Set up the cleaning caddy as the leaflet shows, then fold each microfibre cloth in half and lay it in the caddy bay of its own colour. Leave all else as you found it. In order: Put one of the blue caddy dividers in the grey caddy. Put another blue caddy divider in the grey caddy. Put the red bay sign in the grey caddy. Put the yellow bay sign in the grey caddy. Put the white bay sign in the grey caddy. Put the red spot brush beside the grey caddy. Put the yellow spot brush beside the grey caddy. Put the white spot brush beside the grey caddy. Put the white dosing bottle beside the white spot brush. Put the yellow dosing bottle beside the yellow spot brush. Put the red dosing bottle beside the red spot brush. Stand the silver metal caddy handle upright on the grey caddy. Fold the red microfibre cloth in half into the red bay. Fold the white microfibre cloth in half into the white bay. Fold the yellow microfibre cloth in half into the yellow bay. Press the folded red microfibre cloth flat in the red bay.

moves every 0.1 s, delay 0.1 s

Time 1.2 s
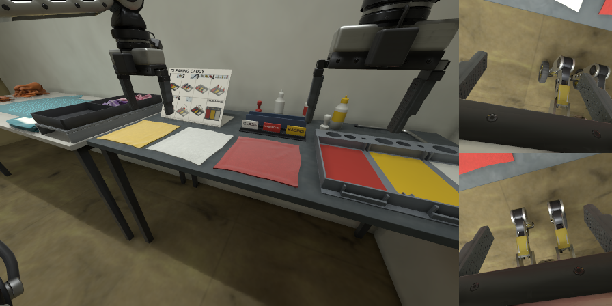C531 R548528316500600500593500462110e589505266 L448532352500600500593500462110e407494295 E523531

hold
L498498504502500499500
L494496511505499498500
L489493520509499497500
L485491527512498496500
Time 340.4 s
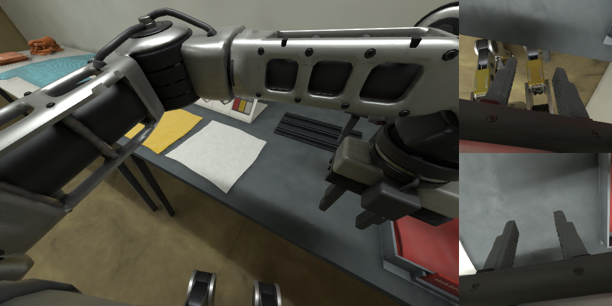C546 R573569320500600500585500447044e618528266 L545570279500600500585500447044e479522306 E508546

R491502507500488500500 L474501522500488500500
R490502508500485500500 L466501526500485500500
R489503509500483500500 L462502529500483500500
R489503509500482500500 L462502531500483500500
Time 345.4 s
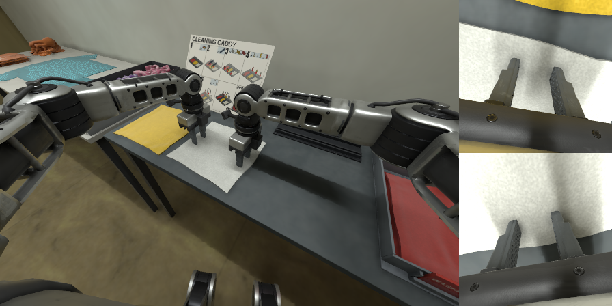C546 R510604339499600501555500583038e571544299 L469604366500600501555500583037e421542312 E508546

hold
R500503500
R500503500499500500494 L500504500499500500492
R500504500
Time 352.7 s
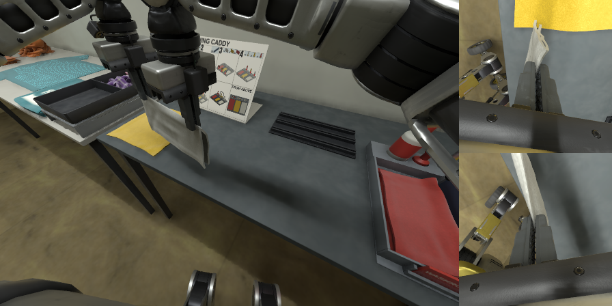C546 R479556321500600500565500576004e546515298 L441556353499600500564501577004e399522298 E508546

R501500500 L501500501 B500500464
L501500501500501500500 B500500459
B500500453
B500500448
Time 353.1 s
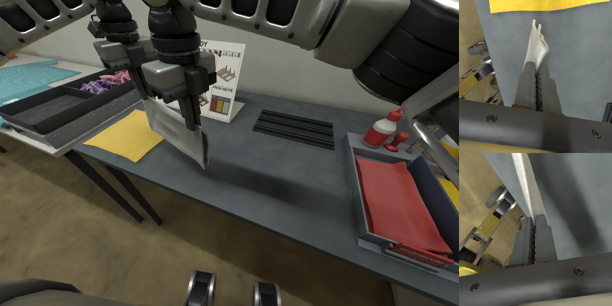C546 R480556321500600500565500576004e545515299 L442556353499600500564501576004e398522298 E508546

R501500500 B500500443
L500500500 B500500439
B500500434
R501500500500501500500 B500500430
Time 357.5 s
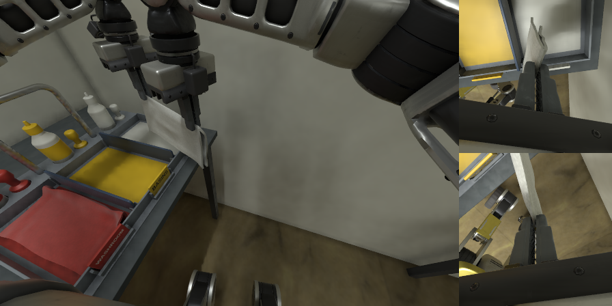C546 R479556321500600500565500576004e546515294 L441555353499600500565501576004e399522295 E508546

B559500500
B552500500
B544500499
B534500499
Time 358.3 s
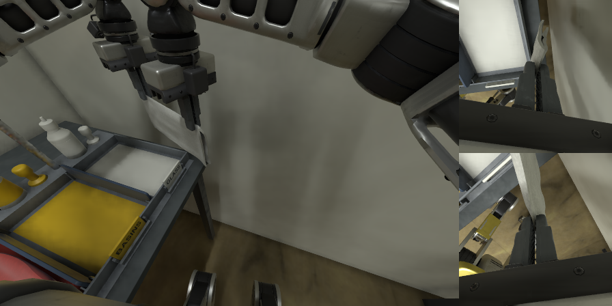C546 R479556321500600500565500576004e546515298 L441556353499600499565501576004e399522299 E508546

L498500500 B500500536
R499500500 B500500550
L498500500 B500500561
R499500499 B501500567
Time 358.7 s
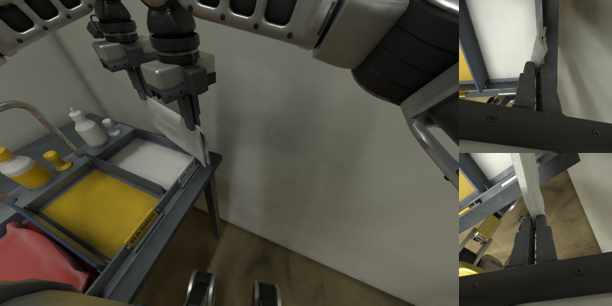C546 R479556321500600500565500576004e548515297 L441556353499600500565501576004e401522301 E508546

L499500500500499500500 B501500568
B500500564
B500500556
B500500543
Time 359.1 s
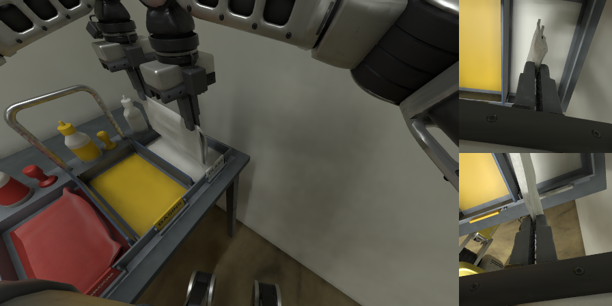C546 R479556321500600500565500576004e546515298 L441556353500600500564501576004e399522299 E508546

R501500500 B500500527
L501500501 B500500511
R502500500
R502500500 L501500501
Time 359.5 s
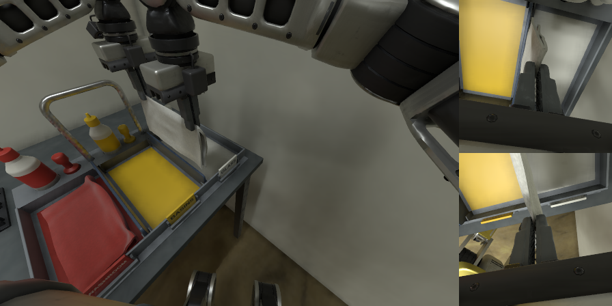C546 R479556321500600500565500576004e546515298 L441556353500600500564500576004e399522299 E508546

hold
hold
hold
R500500500 L500500500500500500500
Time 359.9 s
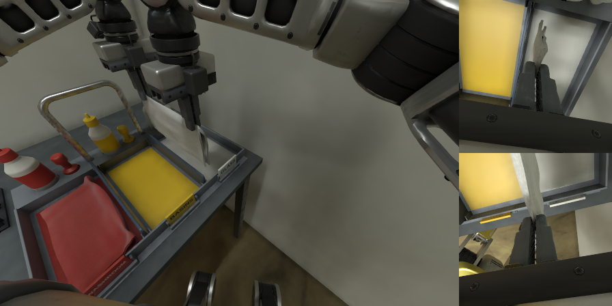C546 R479556321500600500565500576004e546515298 L441556353500600500564501577004e399522299 E508546

hold
E505500
E525500
E550500
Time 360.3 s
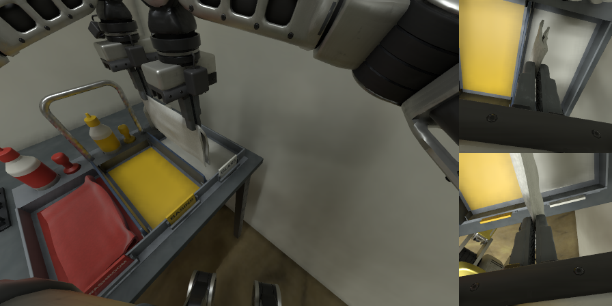C546 R480556321500600500566500575004e547515298 L443556354500600499565501576004e400522300 E509546

E566500
E561500
hold
hold
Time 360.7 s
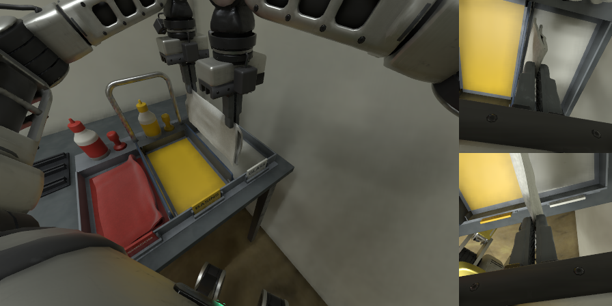C546 R500556323500600500581500559004e560515286 L471556363500600499580501560004e417522320 E521546

hold
hold
hold
hold
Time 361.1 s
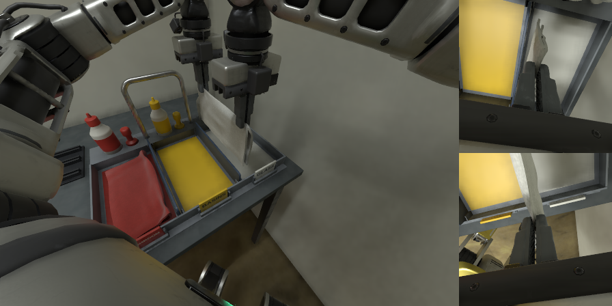C546 R506556323500600500585500553004e563515282 L479556365500600500584501554004e423522325 E525546

hold
hold
hold
hold
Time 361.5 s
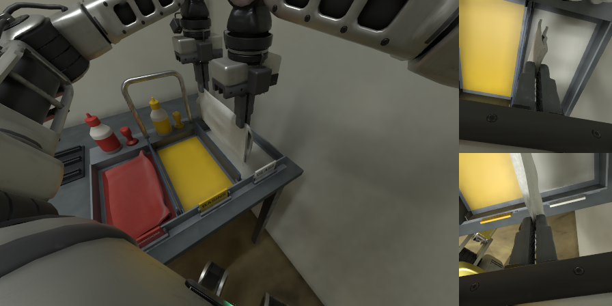C546 R506556323500600500585500553004e563515282 L479556365500600500584501554004e423522325 E525546

hold
hold
hold
hold
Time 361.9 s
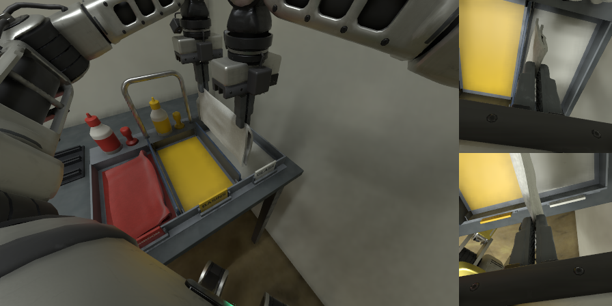C546 R506556323500600500585500553004e563515282 L479556365500600500584501554004e423522325 E525546

hold
hold
hold
hold
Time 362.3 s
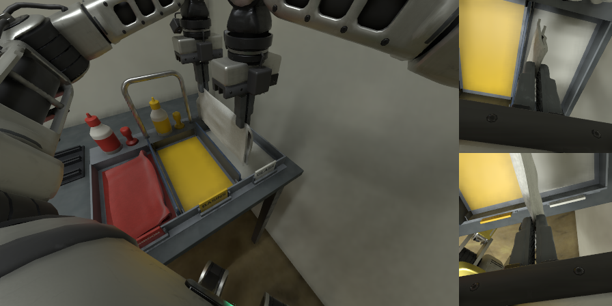C546 R506556323500600500585500553004e563515282 L479556365500600500584501554004e423522325 E525546

hold
hold
R500506504500499500500 L499506503
R500513508500498500500 L497514506501499500500
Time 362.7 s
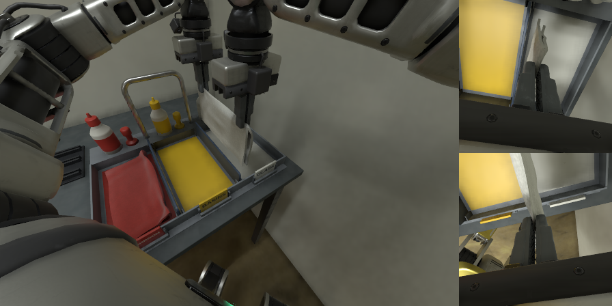C546 R506556323500600500585500553004e563515282 L479556365500600500584501554004e423522325 E525546

R501519507 L498520506
R501521503 L501522504
R502522501 L502523501500499500500
R501521500 L501521501
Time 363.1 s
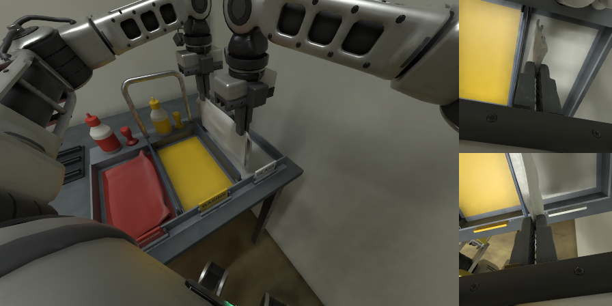C546 R506564325500600500584500555004e563519283 L479564367500600500584500555004e422526326 E525546

R501513500 L500513500
hold
L500500500
hold
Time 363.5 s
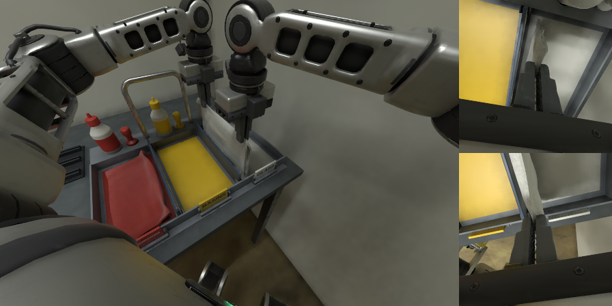C546 R507569325500600500584500555004e564522283 L479569367500600500583500555004e422528326 E525546

hold
hold
hold
hold
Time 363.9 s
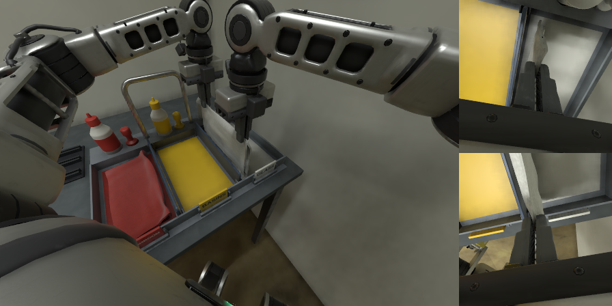C546 R507569325500600500584500555004e564522283 L479569367500600500583500555004e422528326 E525546

hold
hold
hold
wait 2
R503510502500499501500 L504509502
